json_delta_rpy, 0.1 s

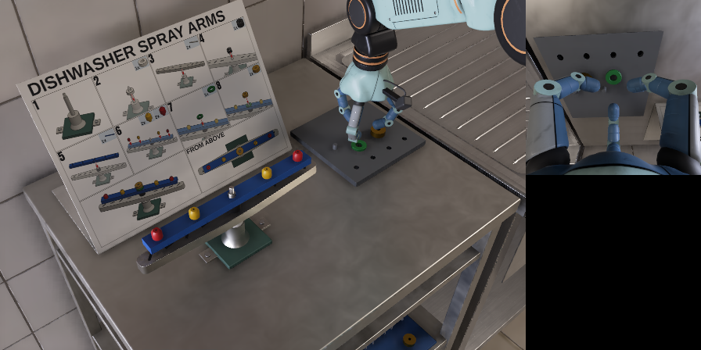R 591 16 57, 0 0 -100, 34 94 0, 42, tips 0 -29 133, 25 15 132, -25 15 133. Camera -117 537 775, 66 -29 -70, -42 -91 -2

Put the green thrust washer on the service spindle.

{"arm": {"position": {"x": -0.3, "y": 0.1, "z": -12.0}}}
